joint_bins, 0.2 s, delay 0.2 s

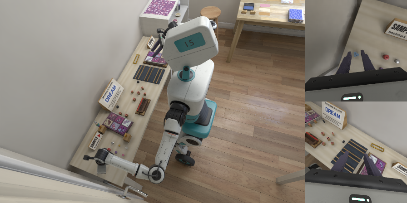R joints 112 91 -88 133 -83 69 15, 423 -283 209, 56 32 -77, 50 -87 0, 59. L joints -11 73 26 94 -115 87 26, 417 619 48, 29 17 -94, 51 -86 0, 36. Torso joints 330. Base. Camera -103 641 1181, 30 -44 -85, -91 -39 -12

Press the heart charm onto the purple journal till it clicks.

128 128 128 128 128 128 128 117 128 127 127 128 127 127 128 72 128 128 128 128
